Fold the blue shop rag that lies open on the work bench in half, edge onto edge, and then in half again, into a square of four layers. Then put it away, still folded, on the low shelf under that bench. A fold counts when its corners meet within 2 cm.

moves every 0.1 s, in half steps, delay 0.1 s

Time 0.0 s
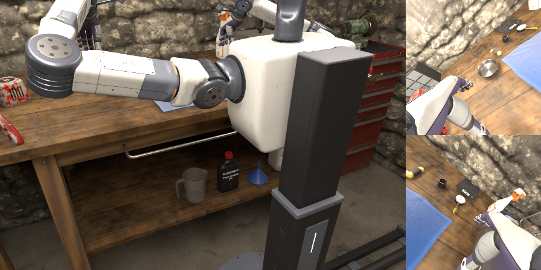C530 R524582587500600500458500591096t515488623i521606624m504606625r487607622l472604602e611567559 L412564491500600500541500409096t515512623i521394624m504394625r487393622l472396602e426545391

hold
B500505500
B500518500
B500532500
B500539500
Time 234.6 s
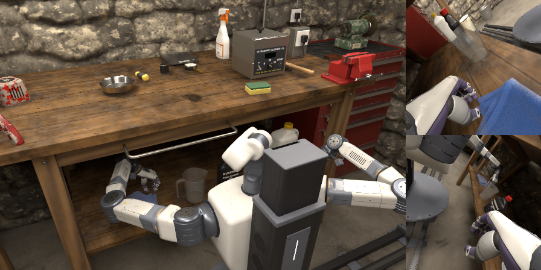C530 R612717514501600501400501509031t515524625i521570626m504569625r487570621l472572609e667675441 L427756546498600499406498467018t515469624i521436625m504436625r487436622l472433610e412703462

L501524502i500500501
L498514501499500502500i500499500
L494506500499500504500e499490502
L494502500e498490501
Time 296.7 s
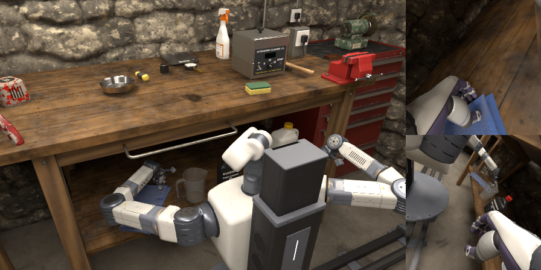C530 R612717514501600501400501509031t515524625i521570626m504569625r487570621l472572609e667676441 L438761561500600499494499400025t515473624i521434625m504433625r487435622l472433609e411705459

L500502494504500501500t500497500i500504500m500504500
L500502492504500501500t500497500i500505500m500505500r500505500l500505500
L497500490506500498500t500497500i500505500m500505500r500505500l500505500
L498500492508500498500t500498501i500506500m500505500r500505500l500505500
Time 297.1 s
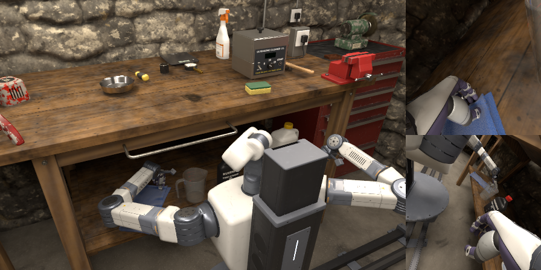C530 R612717514501600501400501508031t515524625i521570626m504569625r487570621l472572609e667676441 L438761560500600502494502400015t515469624i521439626m504439625r487439622l472437609e410705457

L500500494508500500500t500498501i500506500m500505500r500505500l500506500
L500502494506500500500t500497501i500506500m500505500r500505500l500506500
Lt500496500i500506499m500506499r500505500l501506500
L499502498t500495500i500507499m500506500r500505500l501506500
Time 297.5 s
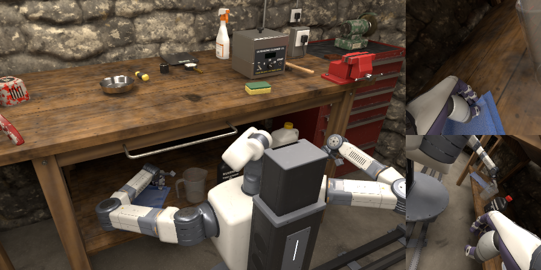C530 R612717514501600501400501509031t515524625i521570626m504569625r487570621l472572609e667676441 L438761559500600507494507400005t515465625i521445626m504444626r487445622l472444609e409706454

Lt500494500i500507499m500506500r500506500l500505500
Lt500493499m500506499r500505500
Lt501491497i499506498m500504498
Lt502483494i498511496m501506496
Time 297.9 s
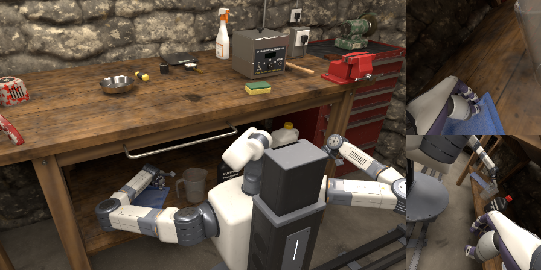C530 R612717514501600501400501509031t515524625i521570626m504569625r487570621l472572609e667676441 L438761559500600508494508400001t515464626i522448626m504448627r487452622l472450609e409706453

Lt503476491i498515495m501508496
Lt503474490i498515494m501508496
hold
hold
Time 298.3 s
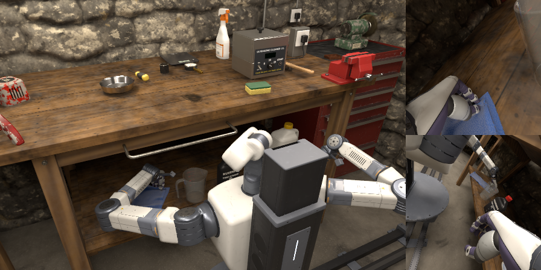C530 R612717514501600501400501509031t515524625i521570626m504569625r487570621l472572609e667676441 L439761559500600507494507400000t514464625i521449626m504449626r487453622l472451609e409706453

hold
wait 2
L498496501
L498488501498500501500
L494476502492502500500e502478514
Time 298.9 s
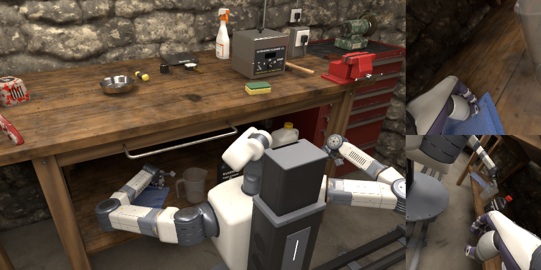C530 R612717514501600501400501508031t515524625i521570626m504569625r487570621l472572609e667676441 L438760559500600507494507400000t513464625i518449626m504449626r487453622l472451609e408706453

L491462505485504500500e503468520
L490450501488504501500e500466515
L493448496494504502500e494470500
L496452493500504500500e492476492
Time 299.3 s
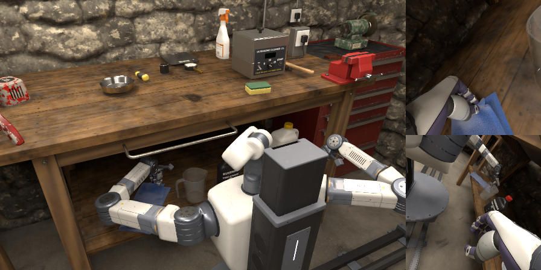C530 R612717514501600501400501508031t515524625i521570626m504569625r487570621l472572609e667675441 L437752558500600499492499400000t513464625i517449626m504449626r487453622l472451609e409701456

L502464493500506500500e494484491
L512478493500506500500e497492495
L519492493500504500500e499500498
L515498496500502500500
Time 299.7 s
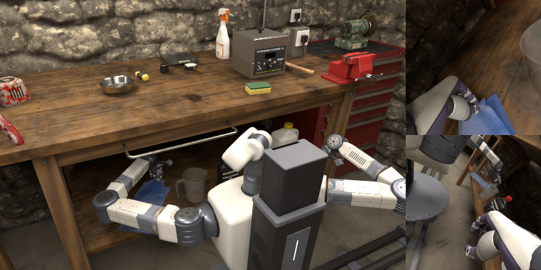C530 R612717514501600501400501509031t515524625i521570626m504569625r487570621l472572609e667676441 L438746557500600500488500401000t513464625i517449626m504449626r487453622l472451609e407697455

L512504497
hold
hold
hold
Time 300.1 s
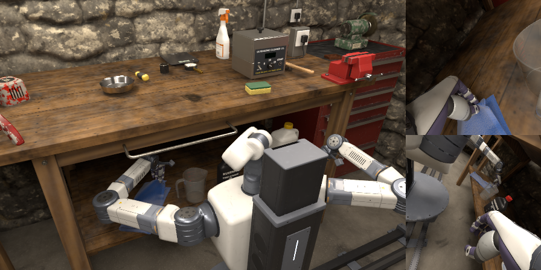C530 R612717514501600501400501508031t515524625i521570626m504569625r487570621l472572609e667675441 L440746556500600500488500401000t513464625i517449626m504449626r487453622l472451609e408697455

L506500500
L512502499
L514512498
L514522498
L514532498
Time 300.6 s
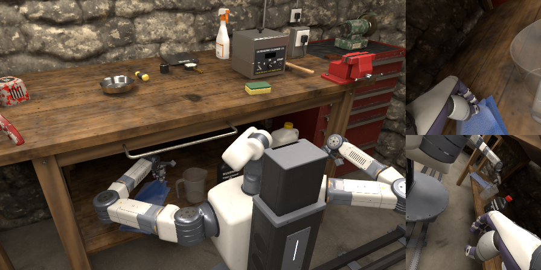C530 R612717514501600501400501508031t515524625i521570626m504569625r487570621l472572609e667675441 L442747556500600500488500401000t513464625i517449626m504449626r487453622l472451609e408698455

L513536501
L509538502
L505536503
L502530501
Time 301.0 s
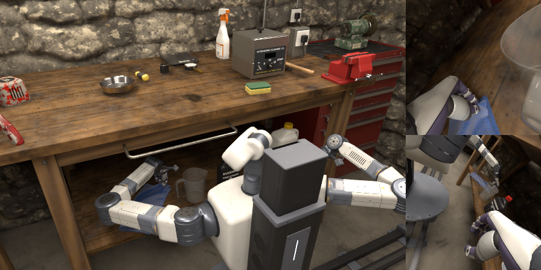C530 R612717514501600501400501509031t515524625i521570626m504569625r487570621l472572609e667675441 L444754556500600500488500401000t513464625i517449626m504449626r487453622l472451609e409701456

L500524500
L498514501
L500506500
hold
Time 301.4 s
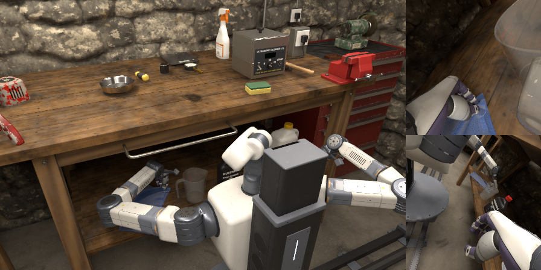C530 R612717514501600501400501509031t515524625i521570626m504569625r487570621l472572609e667675441 L444759556500600500488500401000t513464625i517449626m504449626r487453622l472451609e409704456

hold
L501500504t504478492i502512496m500505497r500498500l500498500
L502500506t503491496i503502499m500496499r500490501l499494500
L502498506t502505499i502488501m500491499r500485500l499484501
L502498506t502511499i501487499m500486499r500485500l500484500
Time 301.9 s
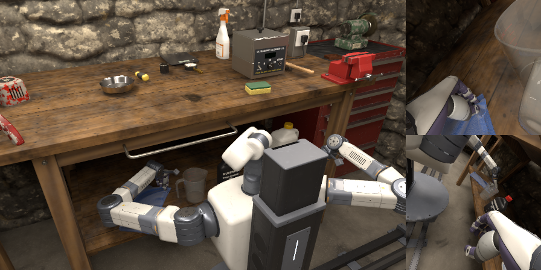C530 R612717514501600501400501509031t515524625i521570626m504569625r487570621l472572609e667675441 L445759557500600500488500401001t513464625i519448626m504447626r487450622l472449609e410704457

L502500506t501513500i501483500m500487500r501491499
L502500508t500508500i501490499r500492500l501493499
L500500508i501496500l501495500
L501500512
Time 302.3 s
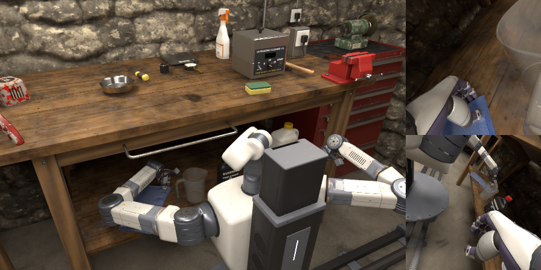C530 R612717514501600501400501508031t515524625i521570626m504569625r487570621l472572609e667675441 L445759558500600500487500401028t515475624i521431626m504432625r488435622l472433609e410704458

L505502519i500501500
L507502527t500499500
L509500533
L507498533
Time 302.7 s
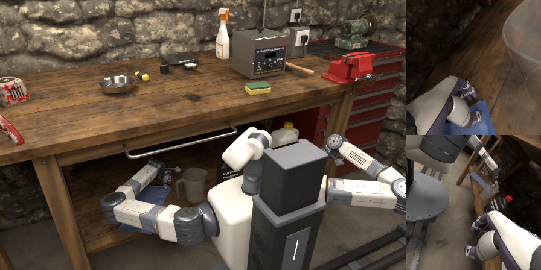C530 R612717514501600501400501509031t515524625i521570626m504569625r487570621l472572609e667675441 L446759562500600500487500401029t515475624i521432625m504431625r487432622l473429610e412704461

L508492529e516492531
L506482521498500499500e510482522
L500462508
L496450493
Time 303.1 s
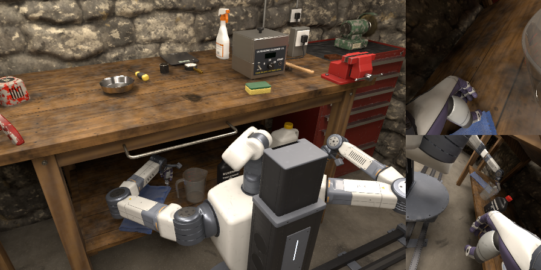C530 R612717514501600501400501508031t515524625i521570626m504569625r487570621l472572609e667675441 L447758568500600499487499401028t515475624i521432625m504431625r487431622l473429610e415703467

L485448473502498501500
L477456459504494501500
L471466452506492498500
L474478455504494499500
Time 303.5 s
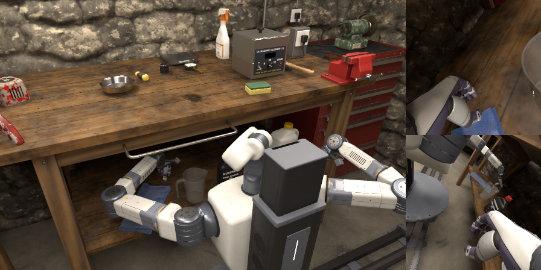C530 R612717514501600501400501508031t515524625i521570626m504569625r487570621l472572609e667675441 L445748563500600500489500401028t515474624i521432625m504431625r487431622l473429610e411698462

L478488464502496499500
L486492477502496499500
L493496488
hold
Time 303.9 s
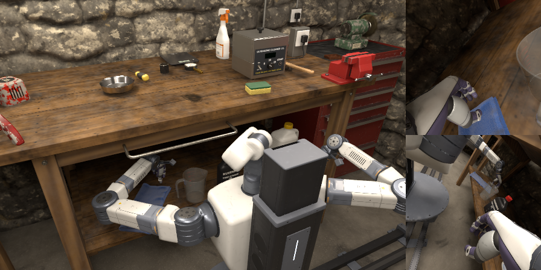C530 R612717514501600501400501509031t515524625i521570626m504569625r487570621l472572609e667675441 L440744556500600503493503400028t515474624i521432625m504431625r487431622l473429610e407697454

hold
hold
L496498476500502500500
L491496451502504499500
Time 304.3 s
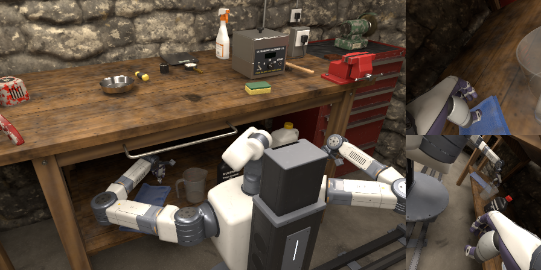C530 R612717514501600501400501509031t515524625i521570626m504569625r487570621l472572609e667675441 L440744555500600503493503400028t515474624i521432625m504431625r487431622l473429610e407697453

L484494426502504499500
L485494413500506500500
L482494403500506500500e479486406
L482496403502506499500e484484403
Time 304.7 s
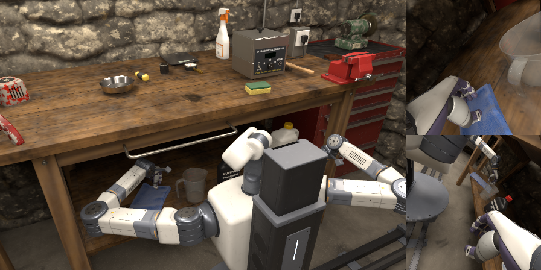C530 R612717514501600501400501508031t515524625i521570626m504569625r487570621l472572609e667675441 L437743539500600504490504401028t515474624i521432625m504431625r487431622l473429610e402697439

L484500403502506499500e490482399
L485506405
L487510404499504498500
L487518406
